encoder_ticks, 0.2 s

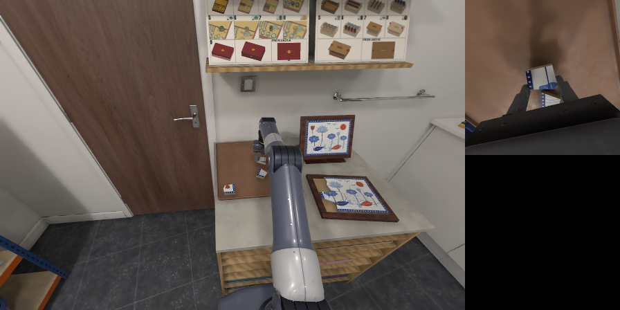R joints 8 72 24 0 85 4, 723 -88 868, 0 0 -100, -20 -98 0, 56. Torso joints 455. Base. Camera 28 145 1492, 77 -7 -63, -10 -100 0
2134,2863,2317,2046,3013,2093,56,455,0,0,2048

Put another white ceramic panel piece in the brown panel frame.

2146,2833,2353,2045,3008,2067,46,455,0,0,2048
